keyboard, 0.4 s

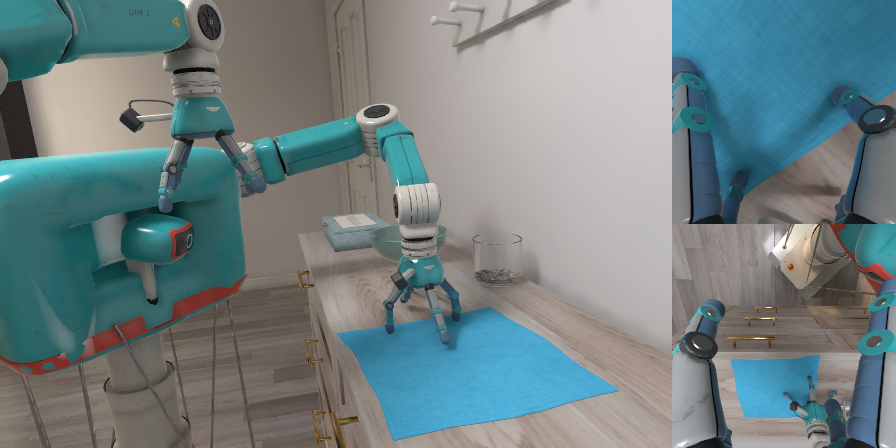R -175 66 603, 0 100 0, 58 0 81, 126, tips 0 -72 123, 94 0 111, 0 71 123, -94 0 111. L 127 343 747, 0 100 1, -98 1 -22, 110, tips 0 61 123, 90 0 114, 0 -62 123, -92 0 112. Camera 1215, -2 20 98, 100 9 0

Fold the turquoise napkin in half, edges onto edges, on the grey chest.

R> d38 f16 q8 l2 x30 thumb 0 12 0 index 1 0 -1 middle 0 -15 0 ring -1 0 -1 L> d3 r34 s2 q15 x5 thumb 0 -4 0 index 2 0 -1 middle 0 4 0
